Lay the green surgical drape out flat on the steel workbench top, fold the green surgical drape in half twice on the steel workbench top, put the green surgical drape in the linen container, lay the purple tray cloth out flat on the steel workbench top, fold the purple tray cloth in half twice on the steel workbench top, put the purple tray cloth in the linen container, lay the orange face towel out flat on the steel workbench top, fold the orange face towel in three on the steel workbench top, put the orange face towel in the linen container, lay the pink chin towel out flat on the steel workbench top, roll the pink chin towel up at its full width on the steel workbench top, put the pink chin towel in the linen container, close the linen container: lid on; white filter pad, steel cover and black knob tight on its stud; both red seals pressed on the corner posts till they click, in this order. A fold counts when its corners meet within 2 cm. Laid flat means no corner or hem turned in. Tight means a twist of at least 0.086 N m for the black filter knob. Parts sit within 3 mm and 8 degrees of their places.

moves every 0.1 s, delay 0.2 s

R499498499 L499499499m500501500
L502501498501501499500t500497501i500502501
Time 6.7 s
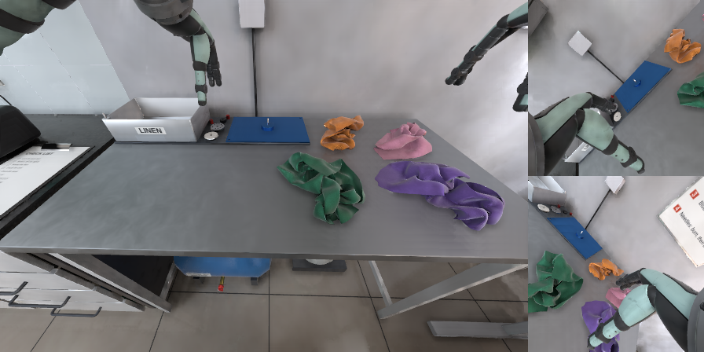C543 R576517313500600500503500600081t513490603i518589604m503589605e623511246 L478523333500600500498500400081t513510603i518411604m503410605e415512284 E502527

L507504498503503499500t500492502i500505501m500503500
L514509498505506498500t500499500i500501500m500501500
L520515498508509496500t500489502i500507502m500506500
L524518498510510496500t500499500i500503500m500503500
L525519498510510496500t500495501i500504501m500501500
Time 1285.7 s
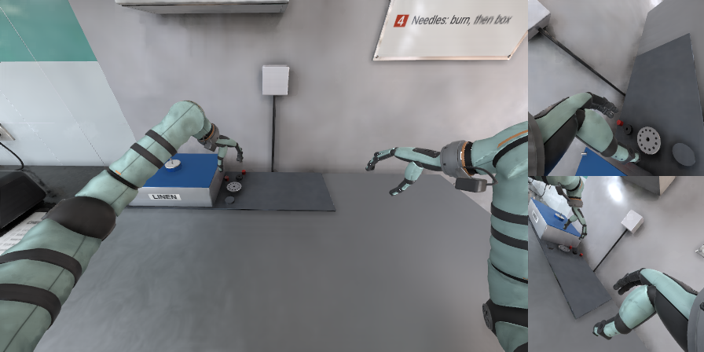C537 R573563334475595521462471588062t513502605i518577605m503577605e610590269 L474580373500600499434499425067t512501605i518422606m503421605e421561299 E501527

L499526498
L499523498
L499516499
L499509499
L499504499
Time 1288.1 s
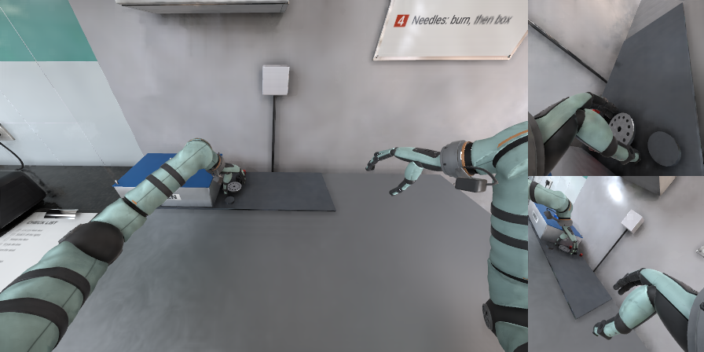C537 R573563334475595521462471588062t513502605i518577605m503577605e610590269 L474603373500600500434500425067t512501605i518422606m503421605e421575295 E501527

hold
L500497499t500496500i500503500m500502500
Lt500499500i500501500
Lt500497500i500504500m500505500
Lt500497500i500504500m500505500
Lm500505500
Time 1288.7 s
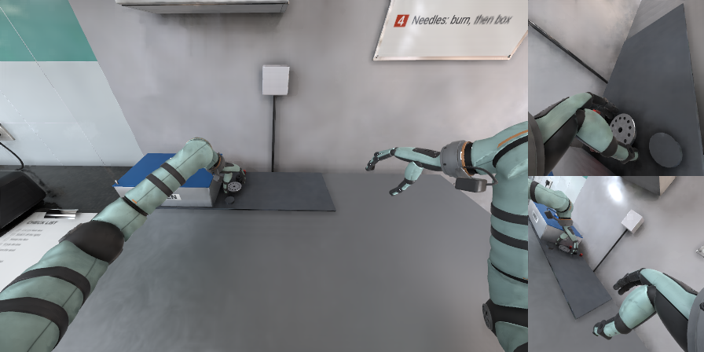C537 R573563334475595521462471588062t513502605i518577605m503577605e610590269 L474602373500600500434500425063t513499605i518423606m503423605e421574296 E501527

Lt500497500i500504500m500505500
Lt500497500i500504500m500505500
Lt500497500i500504500m500505500
Lt500497500i500504500m500505500
Lt500502500i500505500m500500499
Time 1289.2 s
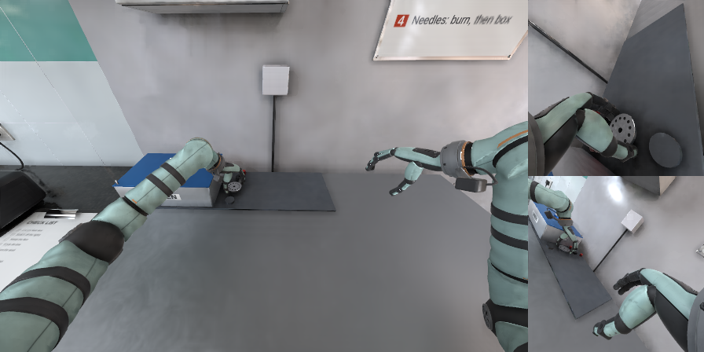C537 R573563334475595521462471588062t513502605i518577605m503577605e610590269 L474603373500600500434500425052t513495605i518429606m503431605e421574296 E501527

Li500505500m500499500
Lt500501500i500500499m500501500
Lt500494500i500501500m500503500
Lt501489500i500503500m500504500
Lt501486499i500508499m500505499
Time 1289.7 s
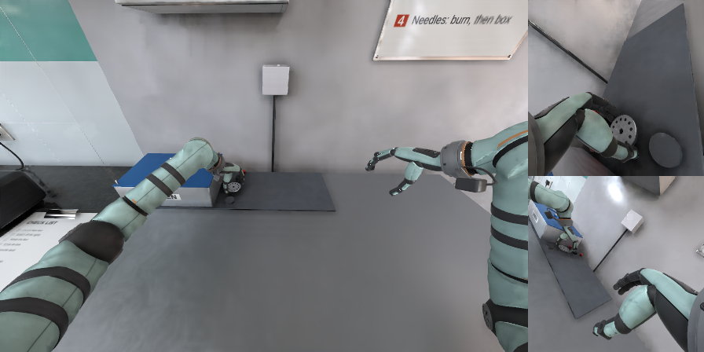C537 R573563334475595521462471588062t513502605i518577605m503577605e610590269 L474602373500600500434500425052t512497605i518433605m503431605e421574296 E501527

Lt501482498i500512498m500507498
Lt501482498i499513498
Lt501480498i499514498m501509498
hold
Lt500480498
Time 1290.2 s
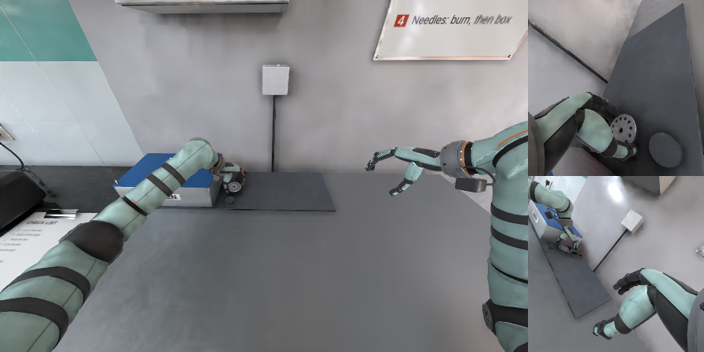C537 R573563334475595521462471588062t513502605i518577605m503577605e610590269 L474603373500600500434500425047t513494605i518434605m503433605e421574296 E501527

hold
hold
L499496499
L499494499
L500490499
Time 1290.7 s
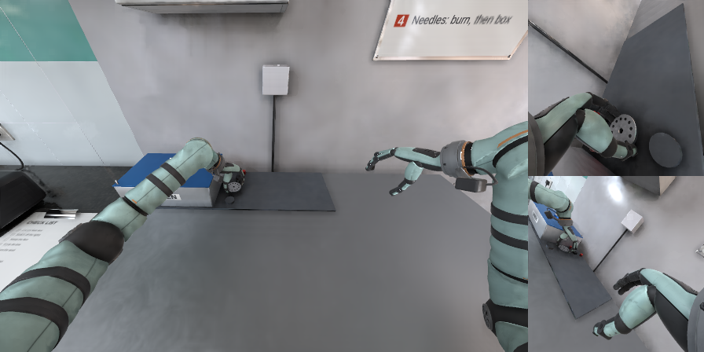C537 R573563334475595521462471588062t513502605i518577605m503577605e610590269 L474602373500600500434500425047t512494605i518434605m504434605e421574296 E501527

L500485498
L499477498
L499470499
L500466499
L500464498
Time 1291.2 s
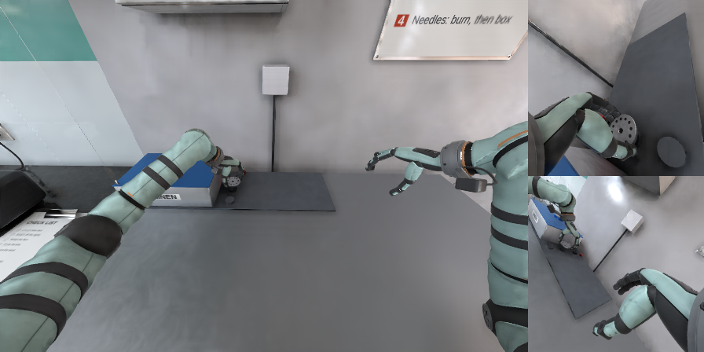C537 R573563334475595521462471588062t513502605i518577605m503577605e610590269 L474594373500600500434500425047t512494605i518434605m504434605e421571297 E501527

L500467498
L498471499
L491476500500498500500
L482480501500497500500
L471484501500496500500
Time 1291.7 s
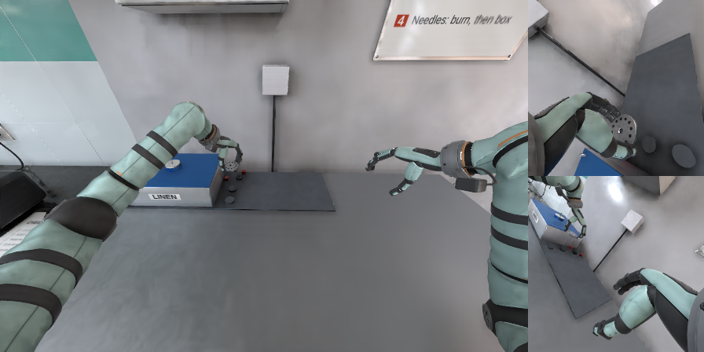C537 R573563334475595521462471588062t513502605i518577605m503577605e610590269 L473577373500600500435500424047t512494605i518434605m504434605e421560299 E501527

L464486501500496500500
L462490501500497500500
L464494502500497500500
L467496502500496501500
L469497502500496501500
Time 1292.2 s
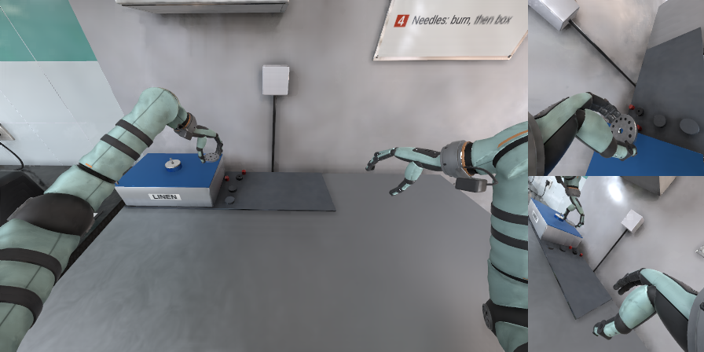C537 R573563334475595521462471588062t513502605i518577605m503577605e610590269 L455571375500600500440500420047t512494605i518434605m504434605e413557296 E501527

L469499502500497500500
L469499501500497500500
L469499501500496500500
L469499502500496500500
L470500502500497500500
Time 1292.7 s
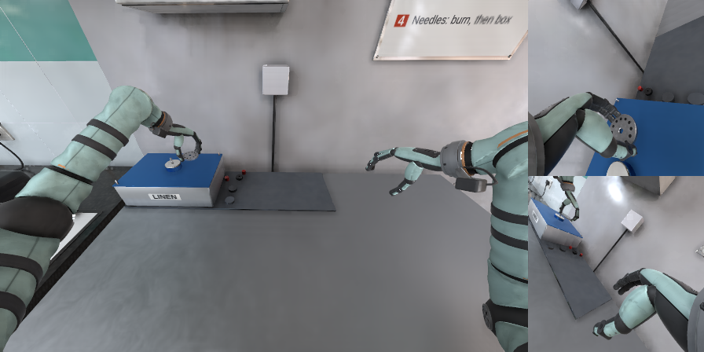C537 R573563334475595521462471588062t513502605i518577605m503577605e610590269 L438571376500600499446499416047t512494605i518434605m504434605e407556293 E501527

L472499501501497501500t502479498m500507499
L478499500501497501500
L485499499
L493498499
L498498499
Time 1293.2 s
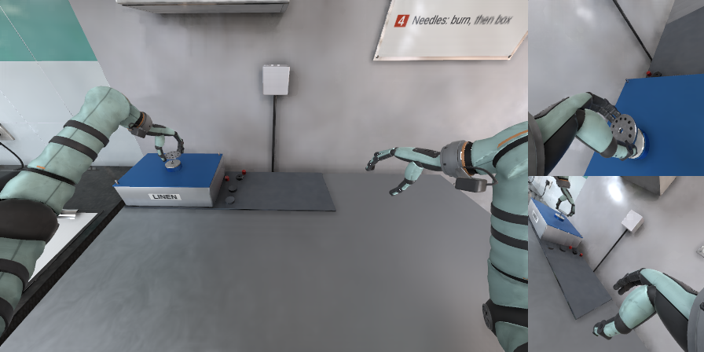C537 R573563334475595521462471588062t513502605i518577605m503577605e610590269 L425571377500600500450500414047t513494605i518434605m503434605e404555291 E501527

hold
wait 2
L500499498
L500500498
L499501498
L499501498
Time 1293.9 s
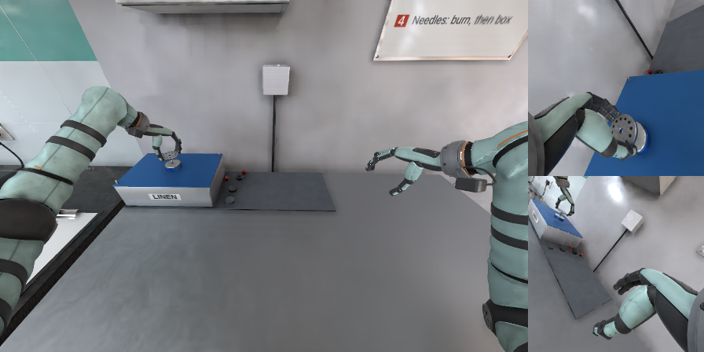C537 R573563334475595521462471588062t513502605i518577605m503577605e610590269 L424571377499600500450500413047t513494605i518434605m503434605e403555291 E501527

L500502498
L500503498
L500503499
L500503499
L500503498
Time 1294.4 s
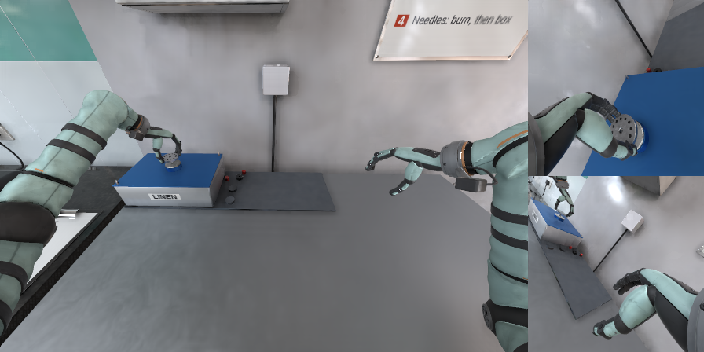C537 R573563334475595521462471588062t513502605i518577605m503577605e610590269 L423573377499600500450500413047t513494605i518434605m503434605e403556291 E501527

L500502498
L500502498
L500503498
L500503498
L500503499
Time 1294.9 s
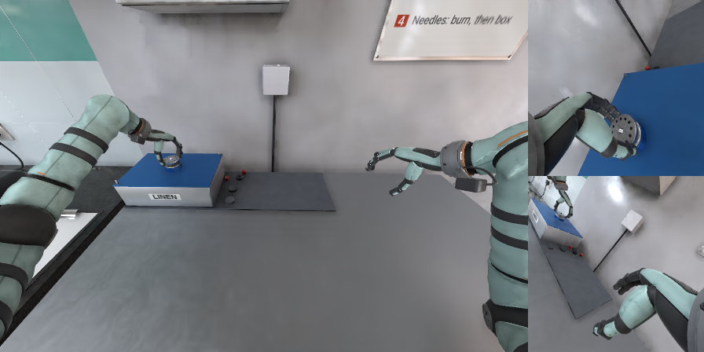C537 R573563334475595521462471588062t513502605i518577605m503577605e610590269 L423576377499600500450500413047t513494605i518434605m503434605e402558290 E501527

L500503498
L500502498
L500501498
L500501498
L500498499
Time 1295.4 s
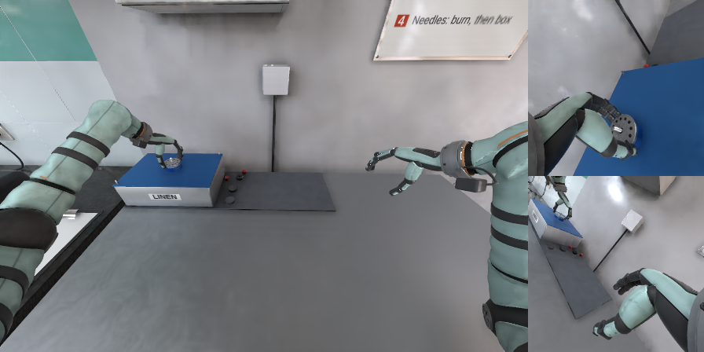C537 R573563334475595521462471588062t513502605i518577605m503577605e610590269 L423578377499600500450500413047t513494605i518434605m503434605e402559290 E501527

Lt501480497i500513497m500508498
hold
L500498498
hold
hold
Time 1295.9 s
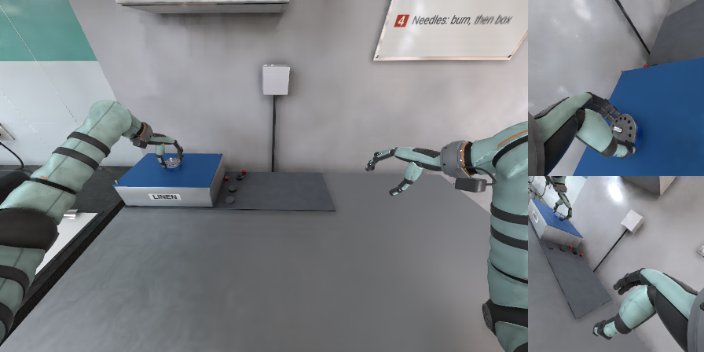C537 R573563334475595521462471588062t513502605i518577605m503577605e610590269 L423578377499600500450500413043t513492605i518436605m503436605e402559290 E501527

Lt501479497i499513498
Lt502470494i499518496m501510498
Lt502472494i499517496
Lt501487499i500508499m500504499
Lt500501500i501500500m499500500
Lt500502500i500499500m500499500
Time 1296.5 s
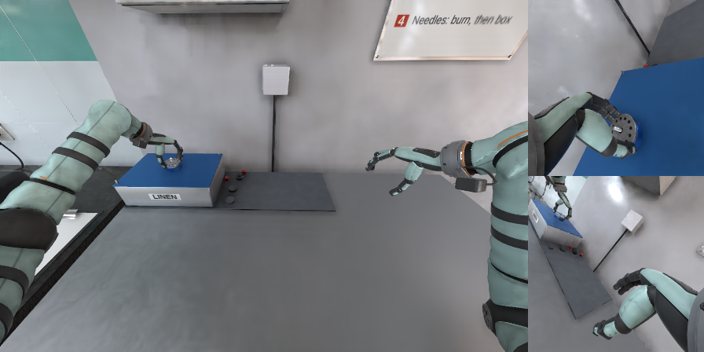C537 R573563334475595521462471588062t513502605i518577605m503577605e610590269 L423578377499600500450500413043t513491605i518436605m503436605e402559290 E501527

Lt500502500i500498500m500498500
hold
Lt500501500i500499500m500498500
Lt500506500i500491500m500491500
Lt500511500i500486500m500486500
Lt500508500
Li499493500
Li499497500m501497500
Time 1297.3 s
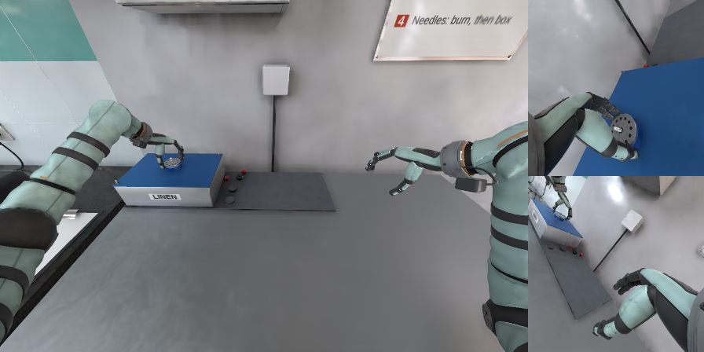C537 R573563334475595521462471588062t513502605i518577605m503577605e610590269 L423578377499600500450500413066t513502605i518423606m503423606e402559290 E501527

Lt500499500
hold
hold
L500493499
L500488499
L501483498t500501500
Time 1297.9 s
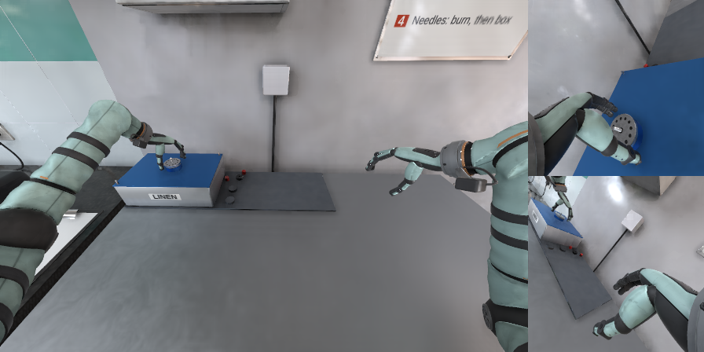C537 R573563334475595521462471588062t513502605i518577605m503577605e610590269 L423578377499600500450500413072t513503605i517418605m504419606e402559290 E501527

L504482498500501500500t500503500i500498500m500497500
L517484500500503500500
L531489502500505499500t500503500i500497500m500496500
L539493503500506499500i500498500
L541496504500507500500t500502500i500497500m500497500
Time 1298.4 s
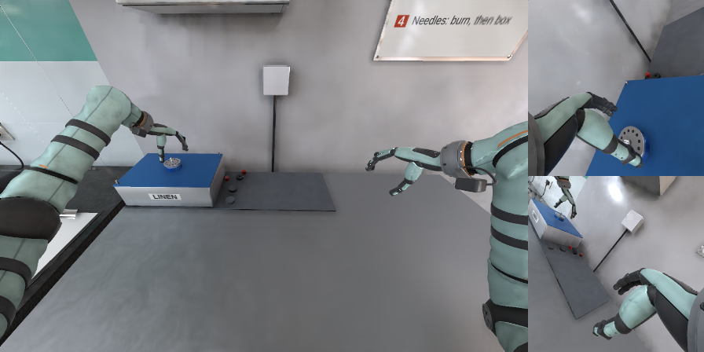C537 R573563334475595521462471588062t513502605i518577605m503577605e610590269 L428570378500600500447500415077t512506605i518416605m504416606e405555292 E501527

L539498504500507500500
L537499504500507500500t500502499i500498499m500498499
L536500504501507500500
L536500505501507500500t500502500i500497499m500498500
L536501507500507500500
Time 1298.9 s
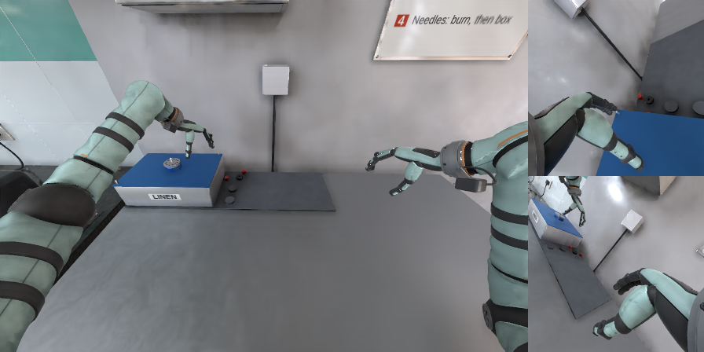C537 R573563334475595521462471588062t513502605i518577605m503577605e610590269 L450570381500600499436499423081t512508604i518415605m504413605e417553298 E501527

L535503507500507500500t500502500i500496499
L527504505501505500500m500499500
L517503503501503500500
L507500500
L501498498
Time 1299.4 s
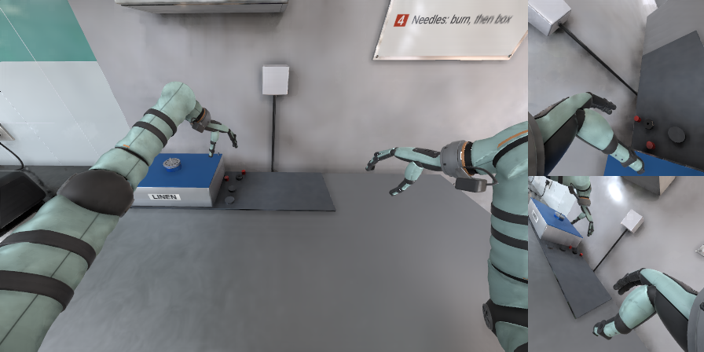C537 R573563334475595521462471588062t513502605i518577605m503577605e609590269 L467572385500600499428499431081t512511603i518411604m504411605e433549302 E501527

hold
hold
hold
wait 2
L498499497
hold
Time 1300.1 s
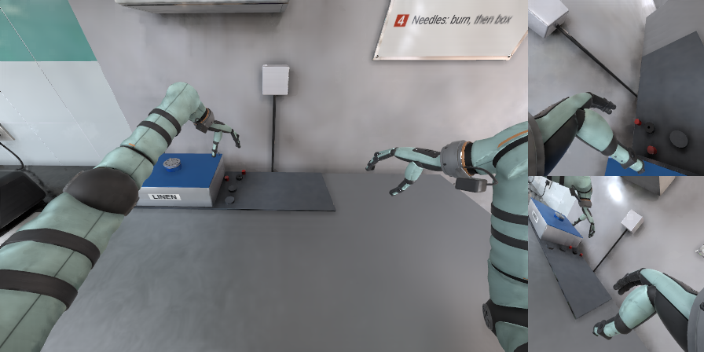C537 R573563334475595521462471588062t513502605i518577605m503577605e610590269 L469572386500600500427500431081t513510603i518411604m504410605e435548303 E501527

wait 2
Lm500501500
Li499500500m500513500
Li497500500m500540487
Li496500500m501547471
Li496500500m502537460
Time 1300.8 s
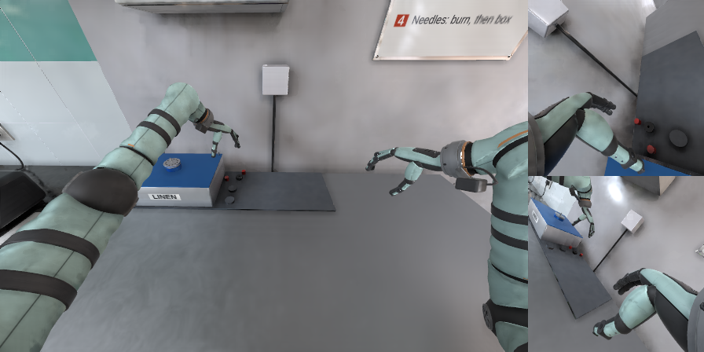C537 R573563334475595521462471588062t513502605i518577605m503577605e610590269 L468572386500600500427500431081t512510603i517411604m504418605e435548303 E501527

Lm502517468
hold
hold
hold
hold
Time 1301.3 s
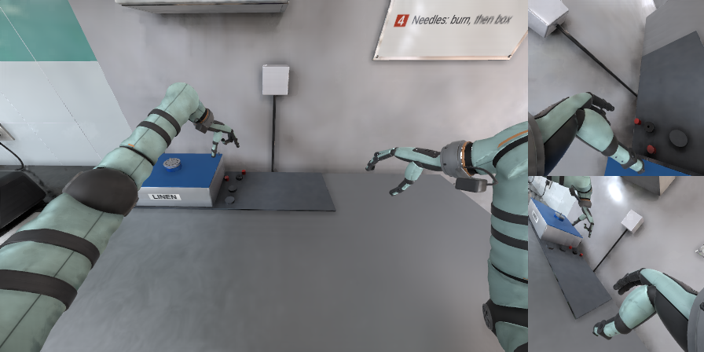C537 R573563334475595521462471588062t513502605i518577605m503577605e610590269 L468572386500600500427500431061t512510603i513411604m505463563e435548303 E501527

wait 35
L503500498500501500500t500497501i500502501
L508503500t500493501i500507501
L512508502500502500500t500493502i500507502
L514513503501503500500t500487503i500513503m500500498
L513517502501503500500t500496500i500504500m499500500
L509520500500503500500t500492499i500507499e527492499
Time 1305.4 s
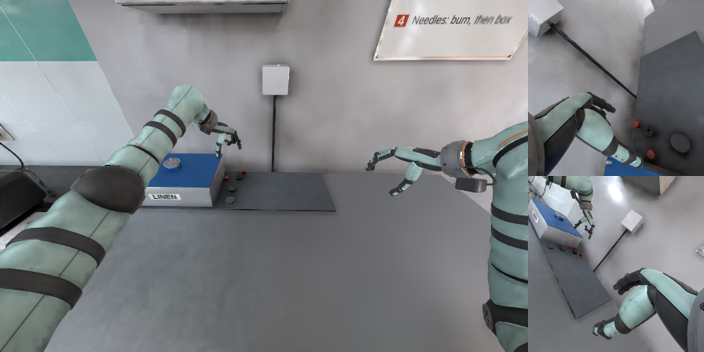C537 R573563334475595521462471588062t513502605i518577605m503577605e610590269 L472575387500600499426499433051t513504605i513418605m505463563e443546303 E501527

L505525498t500495498i500505498m500500501e513506500
L503529497t500493499i500508499e501518500
L501529496t500497500i500505500e500519499
L499526496t500496500i500504500e502515499
L499519496t500497500i500502500e503509500
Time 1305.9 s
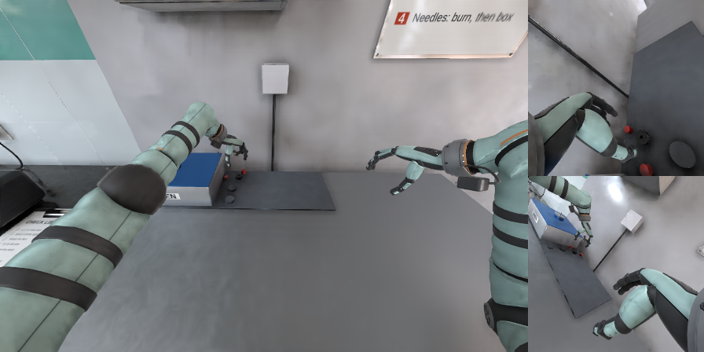C537 R573562334475595521462471588062t513502605i518577605m503577605e610590269 L477588389500600499423499436036t513494604i513428605m505463562e448548303 E501527

L499511496t500497500e503504499
L499503496t500497500i500505500e502501499
Lt501491499i501511499m500500498e501501500
Lt500498500i500502500m500500499e501500500
L499498496t500501500i500496500m500500501
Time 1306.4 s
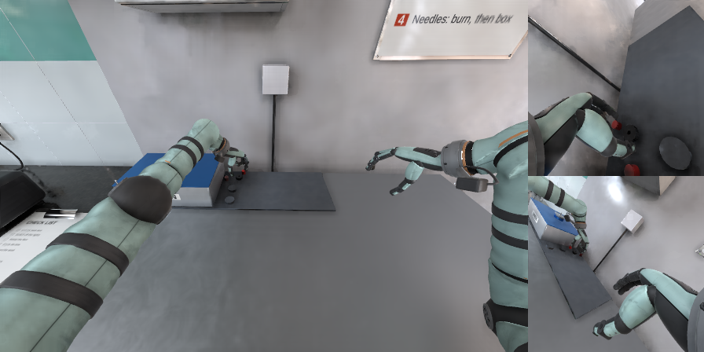C537 R573562334475595521462471588062t513502605i518577605m503577605e610590269 L477597389500600499423499436029t513490605i513433605m505463562e449553303 E501527

Lm500500501
hold
hold
hold
Li500501500
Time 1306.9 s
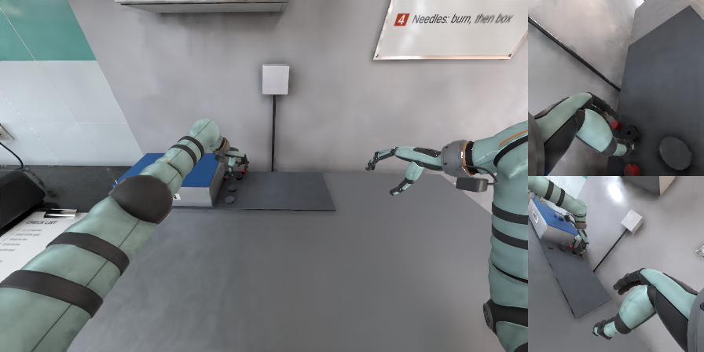C537 R573562334475595521462471588062t513502605i518577605m503577605e610590269 L477597389500600500423500436028t513489604i513432605m505463562e450552303 E501527

L499500495501499500500
L499502495500497500500t500497500i500502500
L497504496500496499500t500492500i500506500m500500499
L499504496500496499500t500497500i500502500m499500500
L499504496500497500500t500493499i500506499m500500499
L499504496500497500500t500502500i500498500m500500501
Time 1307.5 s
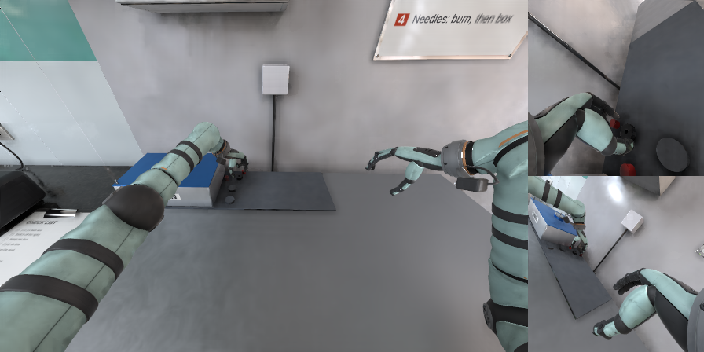C537 R573562334475595521462471588062t513502605i518577605m503577605e610590269 L477599388500600500426500432023t513485605i513436605m505463562e444558303 E501527

L499503497
L499504497
L499504497
L499502497
L499500497
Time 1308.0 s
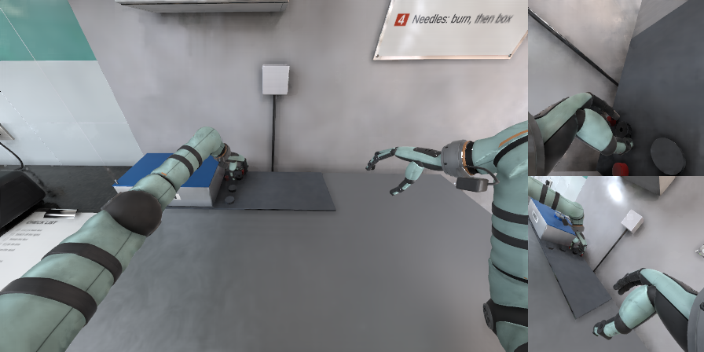C537 R573562334475595521462471588062t513502605i518577605m503577605e610590269 L477602388500600500429500430024t513486604i513435605m505463563e442561302 E501527

hold
L499499497
hold
hold
hold
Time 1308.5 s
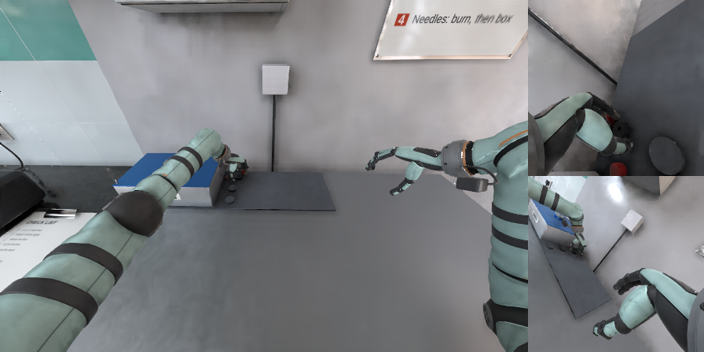C537 R573562334475595521462471588062t513502605i518577605m503577605e610590269 L477603388500600500429500430024t513486605i513435605m505463563e442561302 E501527

hold
L499498496
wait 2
L499496497t500499500i500501500
Lt500497500i500503500m500500499
L499497497t500492499i500507499m500500498
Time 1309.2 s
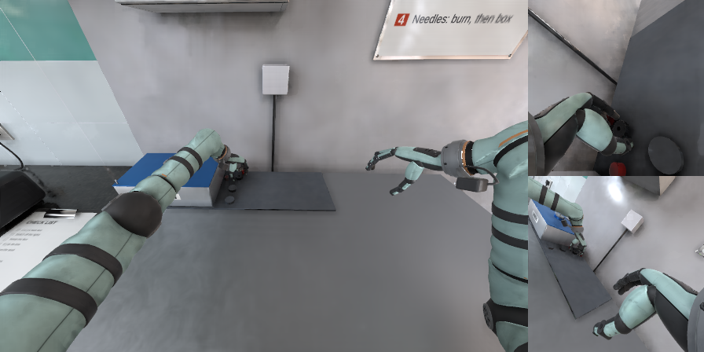C537 R573562334475595521462471588062t513502605i518577605m503577605e610590269 L477603388500600500429500430024t513486605i513435605m505463563e442562302 E501527

Lt500497500i500504500m500500499
Lt500496500i500504500m500500501
Lt500497501i500503501m500500501
Lt500497500
Lt500496500i500504500
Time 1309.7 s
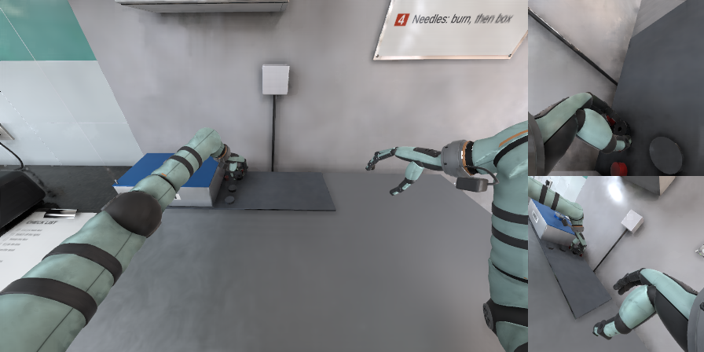C537 R573562334475595521462471588062t513502605i518577605m503577605e610590269 L477603388500600500429500430015t513480605i513441605m505464562e442561302 E501527

Li500505500
Li500503499
Lt500494498i500506498m500500499
Lt501490497i501510497m500500497
Lt501489497
